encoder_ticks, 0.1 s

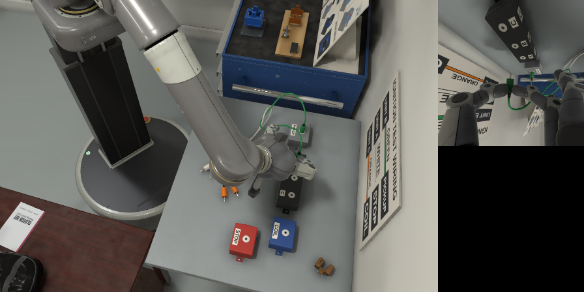R joints 3 62 6 73 -109 -68 -25, 729 213 145, 1 74 -67, -99 -10 -13, 7, tips 0 -18 159, 30 94 176, 0 12 160, -30 95 176. Torso joints 907. Base. Camera 1028 -248 976, -45 32 -83, 61 79 -2
2085,2755,2120,2880,813,1271,1759,7,0,-18,159,30,94,176,0,12,160,-30,95,176,907,0,0,2048

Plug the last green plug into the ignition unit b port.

2079,2844,2101,2785,868,1182,1842,0,0,0,147,30,94,176,0,-15,142,-30,95,176,906,0,0,2048
